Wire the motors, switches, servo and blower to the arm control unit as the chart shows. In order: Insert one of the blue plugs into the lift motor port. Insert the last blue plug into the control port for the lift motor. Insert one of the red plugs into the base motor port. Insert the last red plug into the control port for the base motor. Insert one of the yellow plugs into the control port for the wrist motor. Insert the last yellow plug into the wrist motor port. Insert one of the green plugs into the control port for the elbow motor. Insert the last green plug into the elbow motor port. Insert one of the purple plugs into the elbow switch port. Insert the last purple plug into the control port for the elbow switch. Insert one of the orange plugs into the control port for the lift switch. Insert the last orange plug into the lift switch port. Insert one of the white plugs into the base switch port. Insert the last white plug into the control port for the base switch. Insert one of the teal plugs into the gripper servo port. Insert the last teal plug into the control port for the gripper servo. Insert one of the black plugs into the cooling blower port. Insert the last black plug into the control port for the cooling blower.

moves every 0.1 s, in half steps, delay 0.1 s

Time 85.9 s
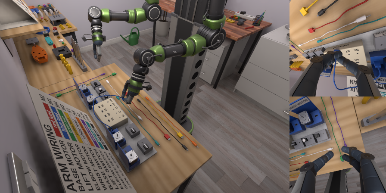C544 R432637476489598486461508592020t500481646i512518647m488518647e513585529 L477644393447584512507519402000t500505642i512502643m488486648e581584443

L448502418480492558500
L454508424483494553500
L467520439486496544500
L476528455489496533500
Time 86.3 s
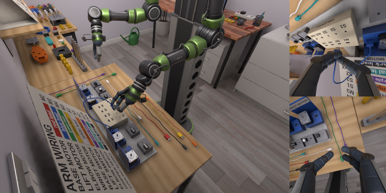C544 R432637476489598486461508592020t500481646i512518647m488518647e513585529 L467645379422563503505511401000t500505642i512502643m488486648e577585444

L485536473494498521500
L494538487497500511500
L499532496t500486493i500508496m500519491
L502524501t500488495i500506497m500518492
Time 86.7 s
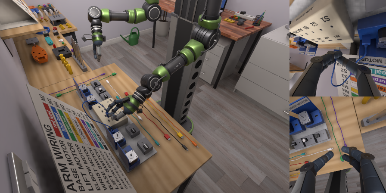C544 R432637476489598486461508592020t500481646i512518647m488518647e513585529 L465651375416555501505509401000t500505642i512502643m488486648e573585441

L502512501
Lt500488494i500507496
Lt500487494
hold
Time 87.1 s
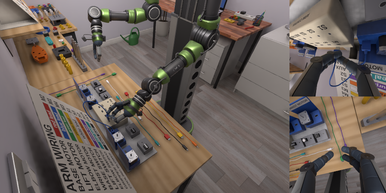C544 R432637476489598486461508592020t500481646i512518647m488518647e513585529 L465653376416555501505509400000t500506643i512502643m488486648e573585441

hold
L502504501501502502500i500508496
L502510501
L502510501499502502500
L501506502
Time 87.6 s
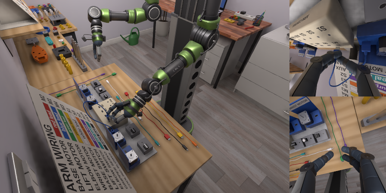C544 R432637476489598486461508592020t500481646i512518647m488518647e513585529 L465654375416554501504509400000t500505643i512502643m488485648e572585441

L501504502
L501504502
L502506501
L502506501
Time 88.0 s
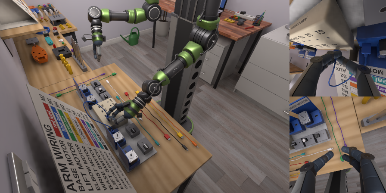C544 R432637476489598486461508592020t500481646i512518647m488518647e513585529 L465655376416554501504508400000t500505643i512502643m488485648e572585440

L502508501t500486492i500509495m500519491
Lt500484491i500511494m500522490
L502506499t500481489i500513493m500524489
L502506499t500481489m500525488
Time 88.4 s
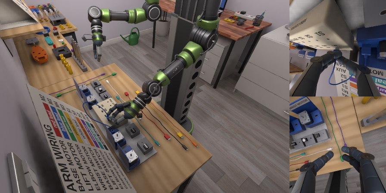C544 R432637476489598486461508592020t500481646i512518647m488518647e513585529 L465656376415553501504508400000t500505642i512502643m488485648e572585440

hold
hold
hold
L504506501
L506508498
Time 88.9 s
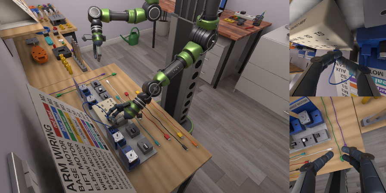C544 R432637476489598486461508592020t500481646i512518647m488518647e513585529 L465656375415553501504508400000t500505642i512502643m488485648e571585440

L506512498t500481489
L506514498
L504514499
L504516501
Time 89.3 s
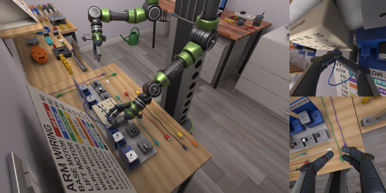C544 R432637476489598486461508592020t500481646i512518647m488518647e513585529 L465656375415553501503508400000t500504642i512502643m488485648e571585440

L504518501
L506520498
L503512497
L504512499
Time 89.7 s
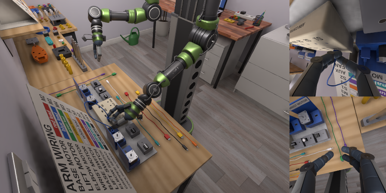C544 R432637476489598486461508592020t500481646i512518647m488518647e513585529 L465657375415553502503509400000t500504642i512502643m488485648e571586439

hold
hold
hold
L502506499499500498500
L502500499500500500500t500482489m500525488
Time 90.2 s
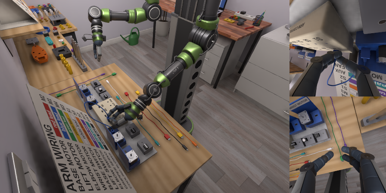C544 R432637476489598486461508592020t500481646i512518647m488518647e513585529 L465657375415552502503509400000t500504642i512502643m488485648e571586439

L502498499t500489494i500506496m500519491
L502498499500500500500t500503500i500492501m500507496
Lt500513503i500483503m500499498
Lt500514504i500482504m500497499
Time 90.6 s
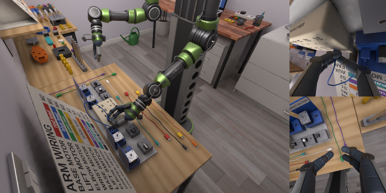C544 R432637476489598486461508592020t500481646i512518647m488518647e513585529 L465657375415552502503509400003t500511643i512498642m488484647e571586440

Lt500511503i500482504m500497499
Li500484504
Li500494501
Li500499500
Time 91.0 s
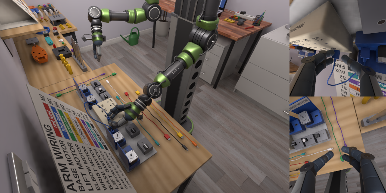C544 R432637476489598486461508592020t500481646i512518647m488518647e513585529 L465657375415552502503509400020t500518645i512481647m488482646e571586440

L502496501m500501500
L506492500
L513484500
L518474499
L527464500500498500500
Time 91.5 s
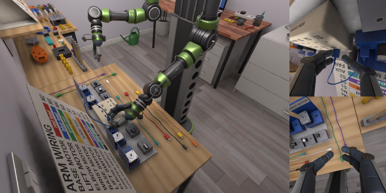C544 R432637476489598486461508592020t500481646i512518647m488518647e513585529 L466656375415552502503509400019t500518645i512482646m488483646e573585441

L535456504
L548454514
L558454524501500502500
L564458533504500505500
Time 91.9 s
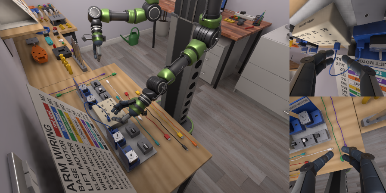C544 R432637476489598486461508592020t500481646i512518647m488518647e513585529 L474647377415552501504509401019t500518645i512482646m488483646e579584448

L561460536509496508500
L549462529519488513500
L532464517531480520500
L514464498542474527500
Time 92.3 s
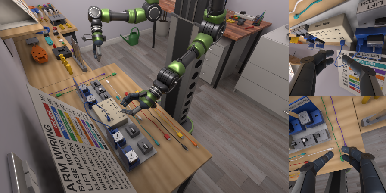C544 R432637476489598486461508592020t500481646i512518647m488518647e513585529 L483640382411546501510520402019t500518645i512482646m488483646e586581457

L500462481547470532500
L493460471552466534500
L493460464553464536500
L497462461555464536500
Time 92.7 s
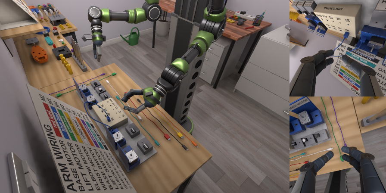C544 R432637476489598486461508592020t500481646i512518647m488518647e513585529 L483634378405531495520548414019t500518645i512482646m488483646e585581458

L500462458554464534500
L502462458554464534500
L505464455554464534500
L507468454554464534500
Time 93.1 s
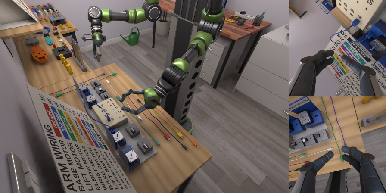C544 R432637476489598486461508592020t500481646i512518647m488518647e513585529 L483626369403512478523580445019t500518645i512482646m488483646e582582457

L511470453554464534500
L513474454554464534500
L518476455554464532500
L519480454554464532500
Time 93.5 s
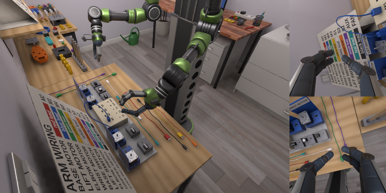C544 R432637476489598486461508592020t500481646i512518647m488518647e513585529 L484622361408504462515596476019t500518645i512482646m488483646e579582456

L520482456556464531500
L523486458556464531500
L524488461557464531500
L526494463557464529500
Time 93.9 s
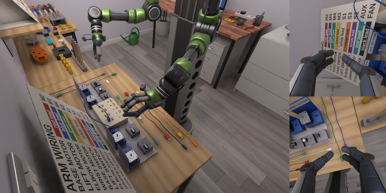C544 R432637476489598486461508592020t500481646i512518647m488518647e513585529 L488619352419505441495599516019t500518645i512482646m488483646e577583455

L525496467559464528500
L527500471559466528500
L526502475561466527500
L526504482560468526500
